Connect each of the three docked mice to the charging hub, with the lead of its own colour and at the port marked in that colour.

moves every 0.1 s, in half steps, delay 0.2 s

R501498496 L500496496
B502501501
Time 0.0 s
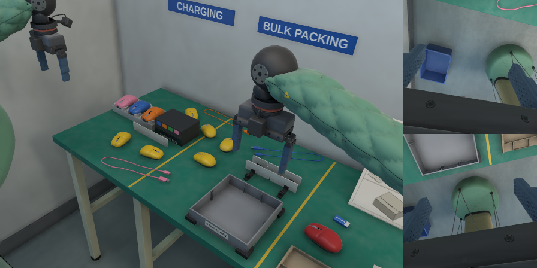C533 R537614396499600500578500437110e608588295 L390606485500600500578500437110e288604433

B506504505
R498498499 B511508510
B517511514
L499500502 B523515518
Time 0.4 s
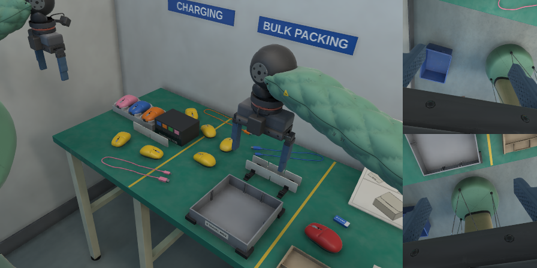C533 R535614399499600500579500438110e608588301 L388605487500600500579500438110e286604434

B527519523
B530522526
B535524530
B537525531
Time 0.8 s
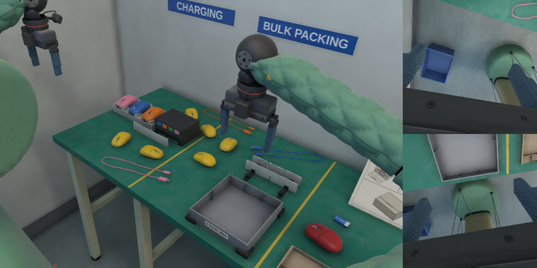C533 R528614420499600500583500444110e607588326 L376606498500600500583500444110e278604439

B539527533
B540528534
R501498498 B538527533
B537526532
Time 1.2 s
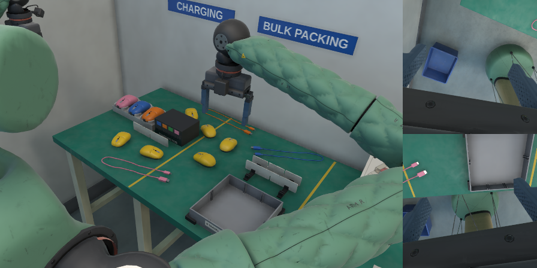C533 R517614449499600499587500451110e604588363 L358606512500600500587500451110e266604444

B535525530
B534523529
B529520525
B525517521
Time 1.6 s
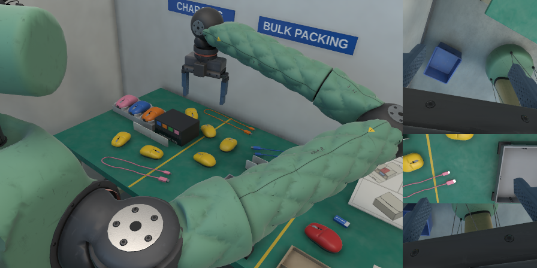C533 R504614472499600499591500458110e599588388 L341606522500600500591500458110e256604447

B519513516
B515510512
B508506507
hold
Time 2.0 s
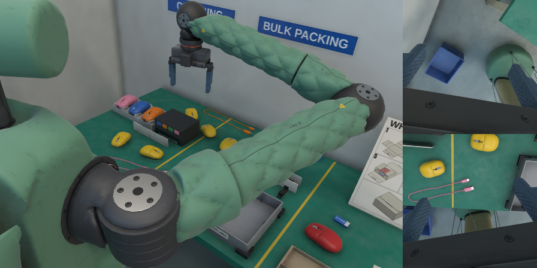C533 R495614488500600499593500464110e593588411 L328606529500600500593500464110e247604449

hold
hold
hold
hold
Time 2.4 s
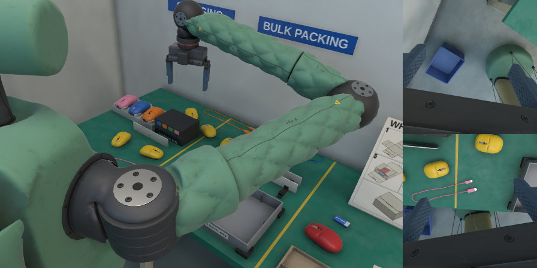C533 R493614489499600500593500464110e592588416 L327605530500600500593500464110e245604449

hold
hold
hold
R493498502500494500497e491494514 L514500492500504500500
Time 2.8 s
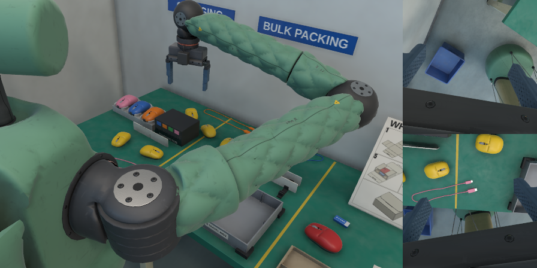C533 R493614490500600499593500464110e592588417 L326606530500600500593500464110e245604450

R483500511500486500491e483486523 L528506487500508500495
R474502522500478500500 L544512485500512500500
R469504527500472500493 L556516481500514500491
R465508530500468500500 L566518478500518500500
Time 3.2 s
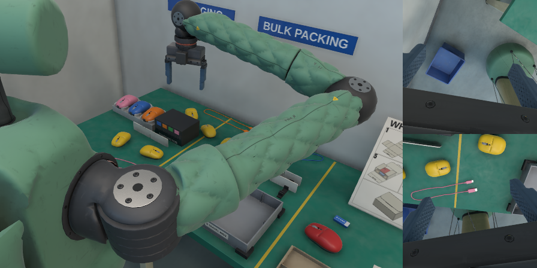C533 R490614492500600499596500473101e589586419 L332607528500600500592500460105e246605452

R465512530502466501493 L572518474500520500496
R466518528502466501500 L573518472500520500500
R467522526502464501493 L574518472500520500497
R467526524500464500500 L572518474500518500500
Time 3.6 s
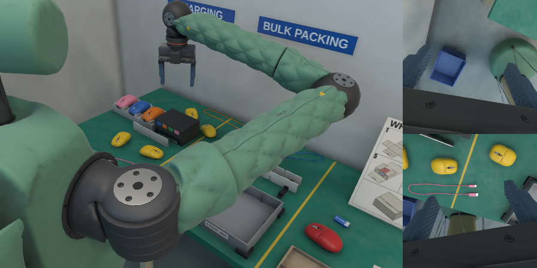C533 R483617498500600499600500493087e585587426 L344611525500600500586500449097e250608457

R472528524500464500493e472518534 L569518475501518498496e533516544
R473532520502464501500 L572518474501520498500e534506545
R475534516502464501493 L574516474500520500496e534500547
R477538515500464500500 L576518475500520500500e539502549
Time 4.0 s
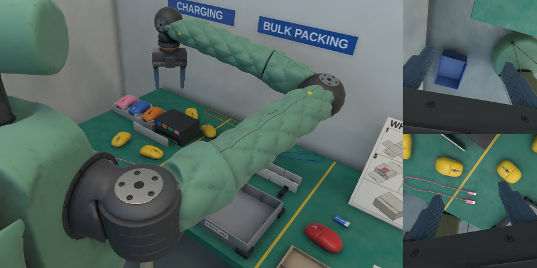C533 R477623504500600499598500519073e580591433 L358616520500600500579500438090e256613466

R480540518500466500492 L573518476501520498496e539500544
R484542515502466501500 L570520477501520498500
R484548509502464501493 L571520475500518500497e544504548
R486548508502464501500 L571520475500518500500e544502548
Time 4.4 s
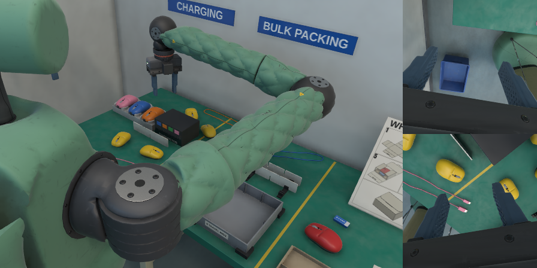C533 R472633508500600499589501546058e575596438 L375621515500600500567500426082e264612477

R489552507500466500490 L572518474500520500496e543492546
R492562505500468500500 L569518475500520500500
R492570505500470500493 L569514475501518498497e550496544
R494580504502476501500 L567518476501518498500
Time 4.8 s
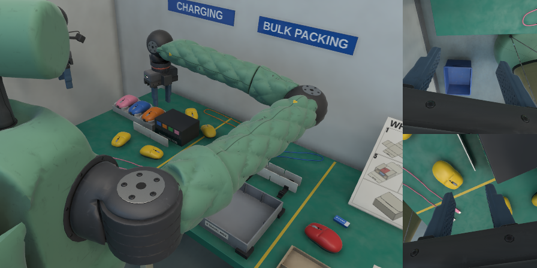C533 R469644510500600499575501566041e573604440 L389625510500600500557500418075e274611486

R495574502502482501496 L562512478500516500500e548504542
R498562499500486500500 L552512481500514500500e541494533
R501540498500490500500 L537506486500510500500e524482522
R500520496 L519502490
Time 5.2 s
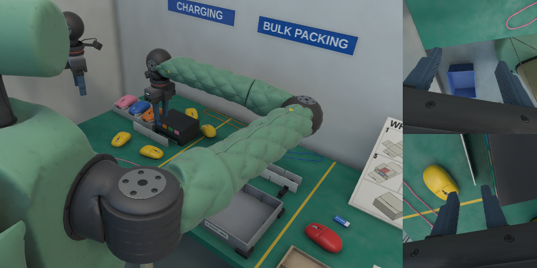C533 R468660511500600499564501577030e573612441 L402629506500600500547500412072e283610494

L507500494500502500503
R500492500
hold
L501498496500500500495
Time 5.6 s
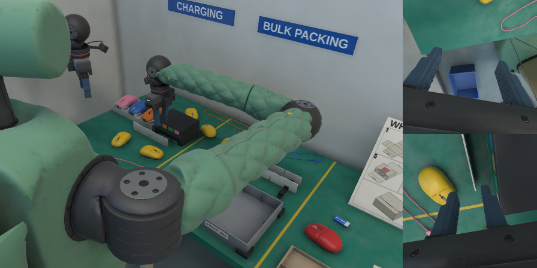C533 R468663511500600499563501578030e573614441 L404630505500600500544500410074e284608495

hold
hold
L501496498
hold
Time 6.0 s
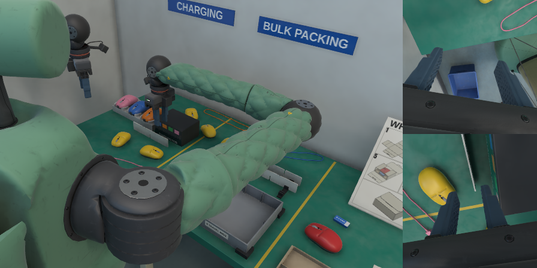C533 R468663511500600499563501578030e573614441 L404630505500600500544500410070e284608495

hold
hold
R501496496 L501494496
R502494494 L502494494
L502494494
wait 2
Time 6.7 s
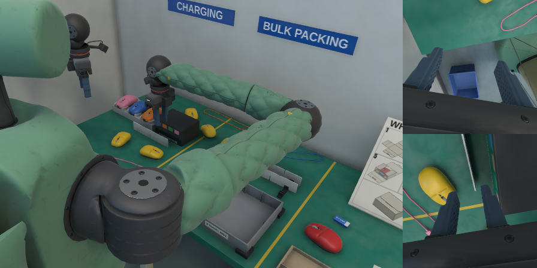C533 R468663511500600499563501578030e573614441 L404630505500600500544500410070e284608495

hold
R501506498500498500497
R503516499500498500490
R505530498
R507540498502500501491
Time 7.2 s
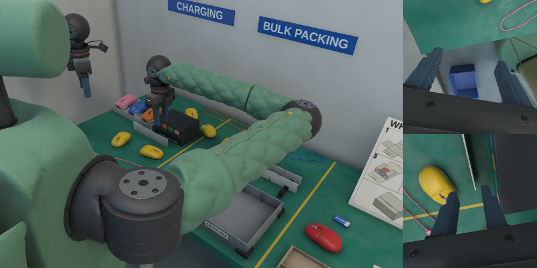C533 R468664511500600499562501578030e573615441 L404630505500600500544500410070e284608495

R507544498
R505544498
R501544496
R501542498
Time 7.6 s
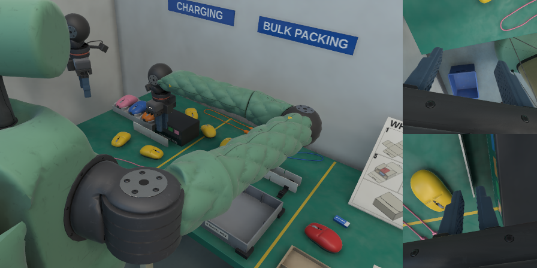C533 R469673511500600500562500578018e573619439 L404630505500600500544500410070e284608495

R501534498
R501524498500500500503e492512504
R501512498
hold
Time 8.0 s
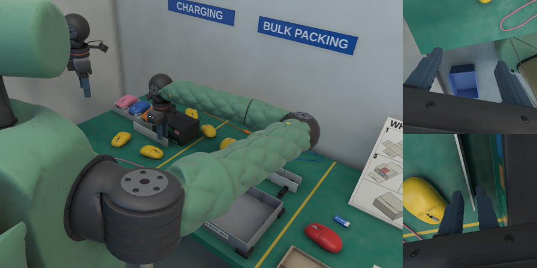C533 R469681511500600500562500579018e573623439 L404630505500600500544500410070e284608495

R501500496500500500496
hold
hold
hold
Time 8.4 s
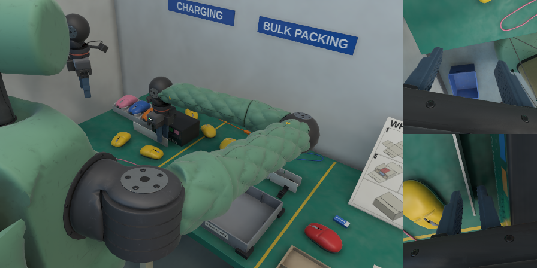C533 R469682511500600499562500579017e573623439 L404630505500600500544500410070e284607495

hold
R500496496500500500483
hold
hold
hold
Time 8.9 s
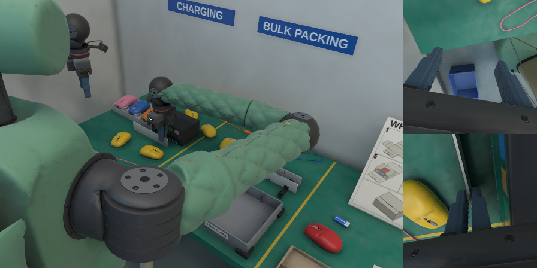C533 R469682511500600499562500579002e573623439 L404630505500600500544500410070e284607495

R501488496
R501474496
R501458496
R500446496500502500500
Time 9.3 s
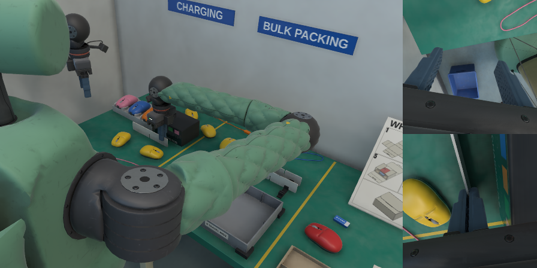C533 R469680511500600499562501579001e573622439 L404630505500600500544500410070e284607495

R500440494
R500440494
R501442492
R500444487
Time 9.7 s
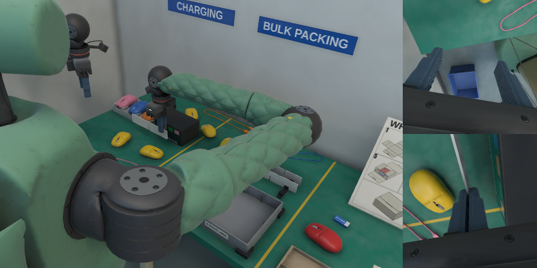C533 R469669510500600499563500578001e574616439 L404630505500600500544500410070e284607495

R500456487
R502468490
R502484494
R501492496
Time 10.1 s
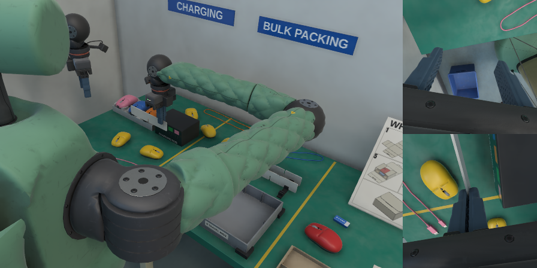C533 R469660508500600499563500578001e574612439 L404630505500600500544500410070e284607495

hold
hold
R513490483500504500500 L511498489501504498503
R526482469500508500500 L522498482501508498493
R540472455502512501500 L533500474500512500500
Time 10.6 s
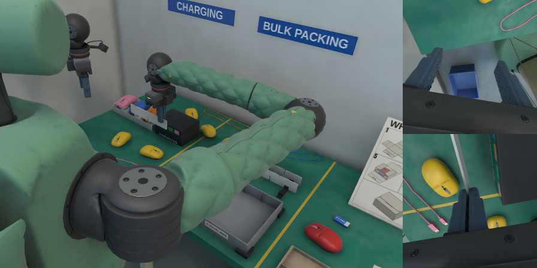C533 R469659507500600499563501577001e575611438 L405630505501600500544500410073e284608495

R548466445501514503500 L542502469500514500485
R556460436499516502500 L548506464500518500500
R558460430500518500500 L551508461500520500494
R559464428498518499500 L548508463500520500500
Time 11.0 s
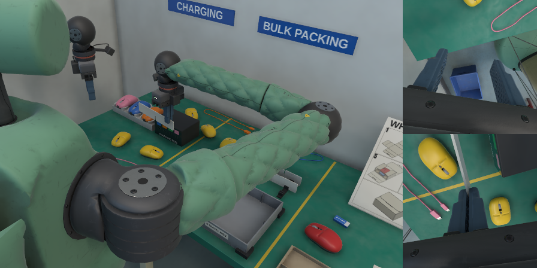C533 R479653497499600500571501571001e585609428 L413631499501600500534500406058e292609501

R562466425498518499500e551484425 L548508463500522500495e547476528
R563474423500518500500 L550508463500522500500
R563482423500518500500 L548510463500520500497
R565488424500520500500 L551516461500518500500
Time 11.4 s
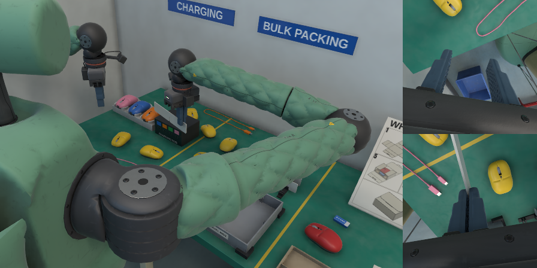C533 R491647482500600500579500561001e596605412 L422633492501600500519500402047e301605506

R564488426498520499500 L552516464500516500500
R563490423498520499500e542496405 L549518465501514498500
R564492421498522499500 L548520464501514498500e557512524
R566490420500522500500 L546520464500514500500
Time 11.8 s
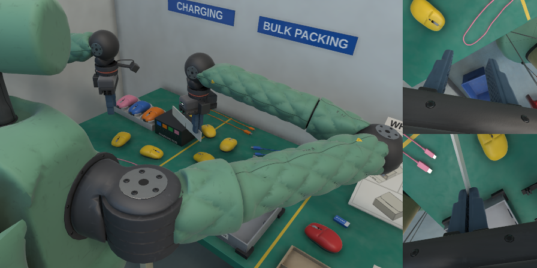C533 R505645467500600500587500549001e605605392 L433637485501600500508500400044e313608512

R563488423500520500500 L544518467500512500497
R563492423500520500500 L544524467498512499500
R560492424498520499500 L544524469498512499500
R561490422498520499500e514494382 L544526469500512500500
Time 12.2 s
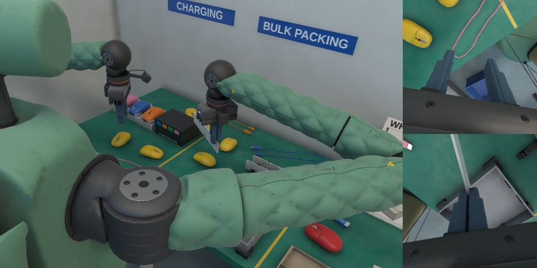C533 R519644451499600500594501535001e612604367 L443642478501600500498500400041e326610516

R561492422498522499500 L541528470501512498500
R559492422500520500500 L539530470501512498500
R558492424500520500500 L538532472500512500496
R559494422500520500500 L541534470500512500500
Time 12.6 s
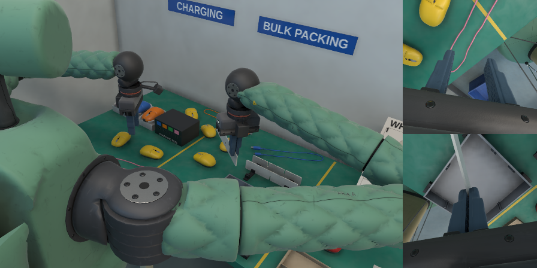C533 R530643437499600500597501522001e614603347 L451647473501600500491500400041e335613519

R558496424498520499500 L540532472500512500500
R559496422498520499500 L538534472501512498500
R559496422500520500500 L537536471501512498500
R559496422500520500500 L536538473501512498500
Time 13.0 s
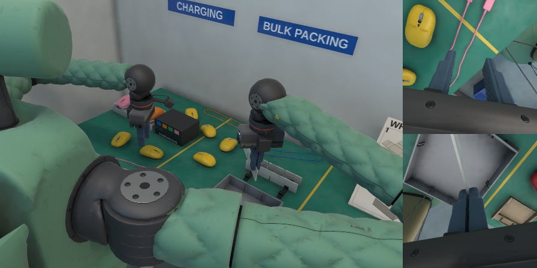C533 R545642419499600500600501507001e611603312 L461655466500600500481500402037e349619521

R557494423500520500500 L535534475500512500497
R556494425498520499500 L533536476500510500500e549520499
R551496432498518499500 L532534478500510500500
R541496447501514498500e463504428 L525528484501508498500
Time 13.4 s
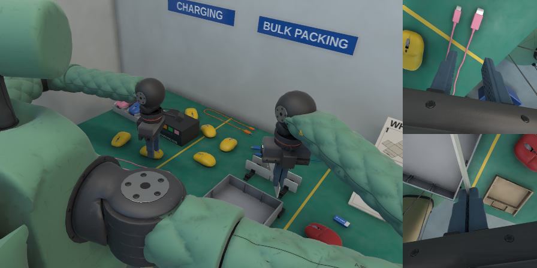C533 R557642403499600500600501492001e601602285 L469664461500600500473500404034e360624521

R529496462501510498500 L516520487500506500500
R514496480 L507508492
hold
hold
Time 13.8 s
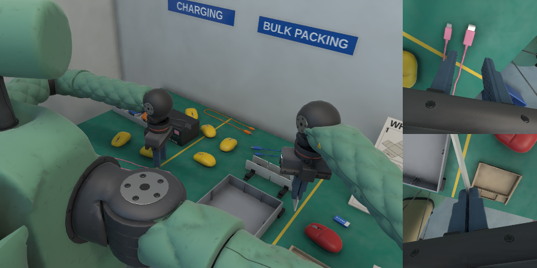C533 R564642394499600500599501485001e594603273 L473668458500600500469500405034e365626521

hold
hold
R496496499 L496498499
R494496500 L494498500
hold
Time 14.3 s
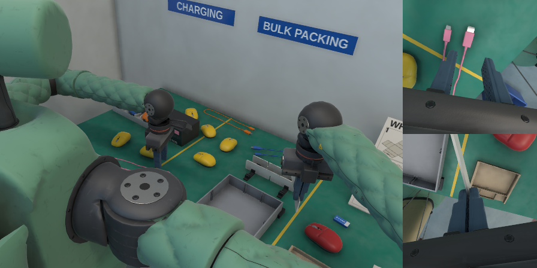C533 R564642394499600500599501485001e594603273 L473668458500600500469500405034e365626521

hold
hold
L498508499501500498503
L499520502501502498495
L499536504
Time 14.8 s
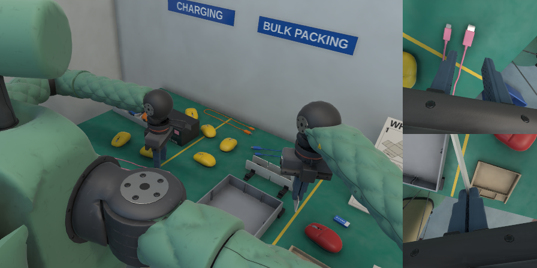C533 R564642395499600500599501485001e594603273 L473669458500600500469500405034e364627521

L500548504500502500500
L499552502
L500552500
L498542499
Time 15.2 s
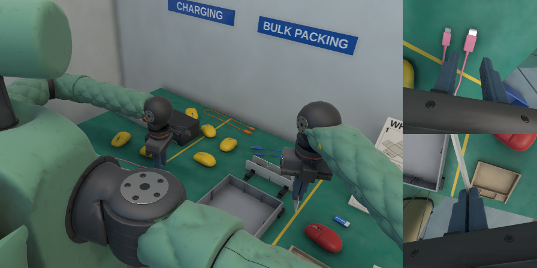C533 R564642395499600500599501485001e594603273 L473677459501600500467500405029e363632520

L498528499500500500503
L496512499
hold
hold
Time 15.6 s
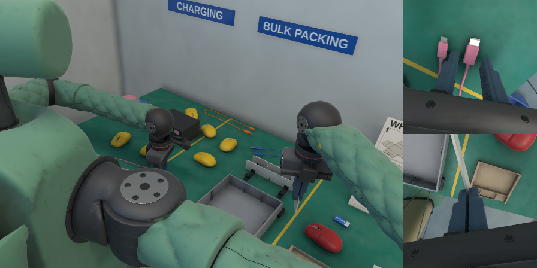C533 R564642395499600500599501485001e594603273 L473685459500600500467500406029e362636519

L498498499500500500503
L498498499500500500496
hold
hold
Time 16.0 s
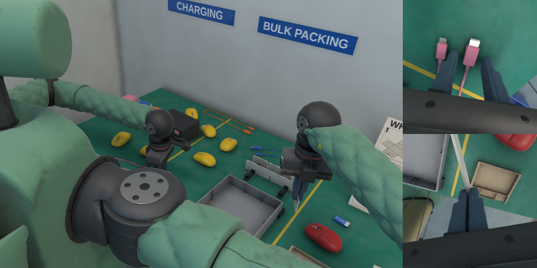C533 R564642395499600500599501485001e594603273 L473686459500600500467500406032e362636519

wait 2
L499498497
hold
L499500497
L499500497
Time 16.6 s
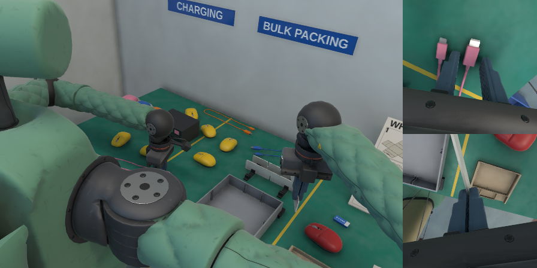C533 R564642395499600500599501485001e594603273 L473686459500600500467500406028e362636519

L499500497
L499500497
hold
L496500499
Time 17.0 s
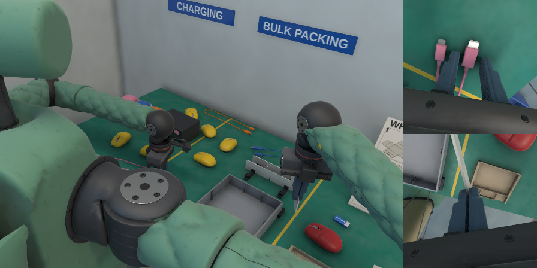C533 R564642395499600500599501485001e594603273 L473686459500600500467500406028e363637519

hold
L498500499
L498500499
hold
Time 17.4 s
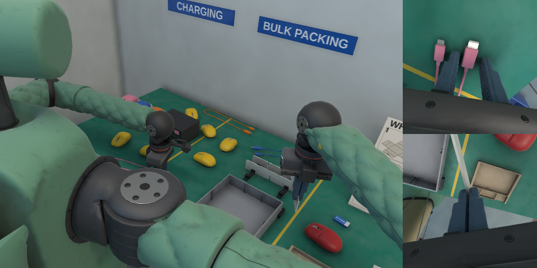C533 R564642395499600500599501485001e594603273 L473687459500600500467500406028e363637519

L498500499
L499500497
hold
L498500499
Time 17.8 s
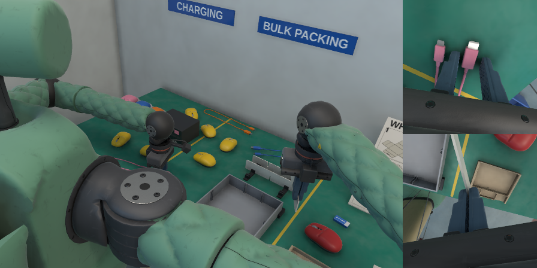C533 R564642395499600500599501485001e594603273 L473687459500600500467500406028e363637518

hold
L498500499
L498500499
hold
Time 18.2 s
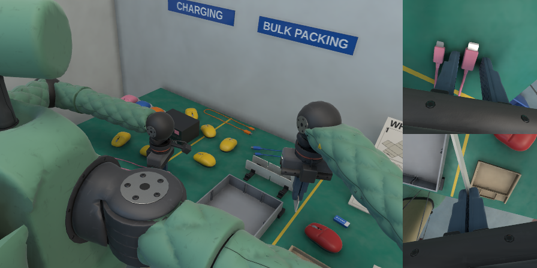C533 R564642395499600500599501485001e594603273 L473688459500600500467500406028e363638518

L496500499
L496502499
L498498499
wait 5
L496498499500500500472
hold
hold
hold
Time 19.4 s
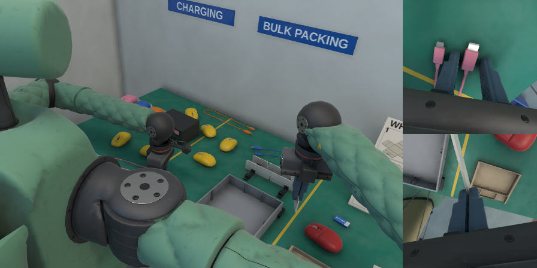C533 R564642395499600500599501485001e594603273 L473688459500600500467500406028e363638518

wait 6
L498484499501498498500
L499468502501494498500
L498450506498490499500
L497440507498488499500
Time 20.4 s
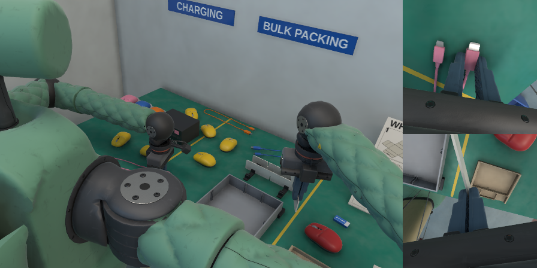C533 R564642395499600500599501485001e594603273 L473686459501600500468500405015e362637519

L496442511500480500500
L496452516500474500500
L499462521500470500500
L500470523500468500500
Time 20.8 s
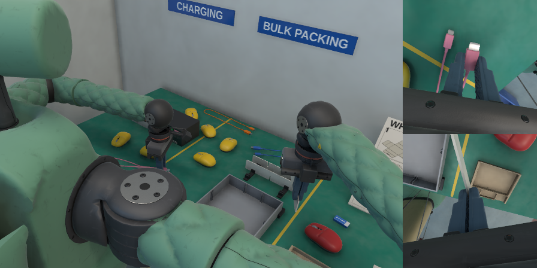C533 R564642395499600500599501485001e594603273 L473675461501600500480500402015e362632520

L501476526500468500500
L502478529500468500500
L503480531500468500500
L504484534500468500500
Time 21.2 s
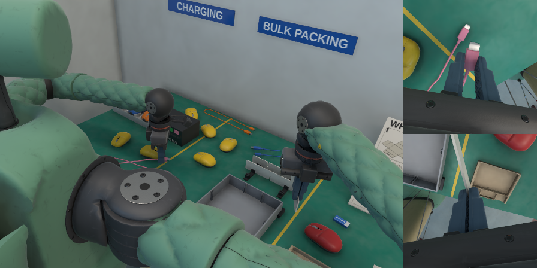C533 R564642395499600500599501485001e594603273 L473670466501600499502499400015e360630520

L504488536500470500500
L502490535500470500500
L501492537500468500500
L500496539500468500500e494494500
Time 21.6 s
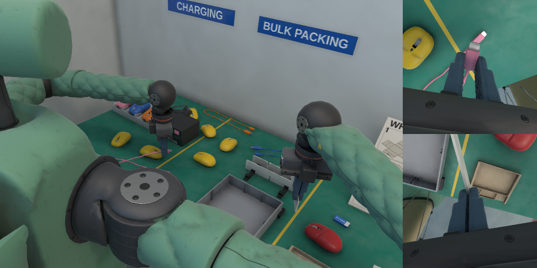C533 R564642395499600500599501485001e594603273 L475667473501600499524499403015e358629520

L502500541500468500500
L500504539500470500500
L502510541500468500500
L500512545503468499500
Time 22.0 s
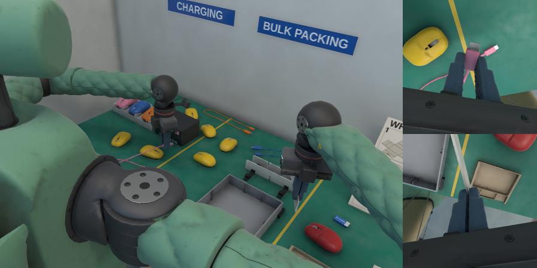C533 R564642395499600500599501485001e594602273 L476667481501600499546499411015e356628520

L500516547503470499500
L500520547500470500500
L502522546500470500500
L502522541500474500500
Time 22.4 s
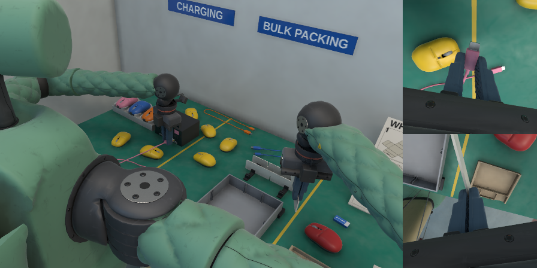C533 R564642395499600500599501485001e594602273 L476670491501600500564499423015e354630519

L501518532501480498500
L499512525501484498500
L499506515
hold
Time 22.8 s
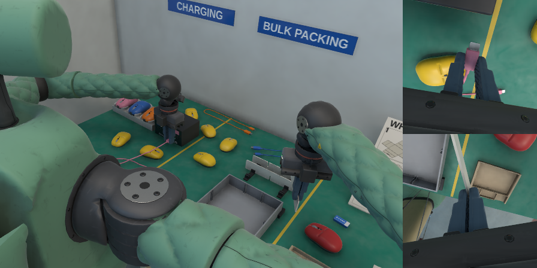C533 R564642395499600500599501485001e594602273 L477675499501600500577499436015e352633519

hold
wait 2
L497498501
L498500506
L498504510
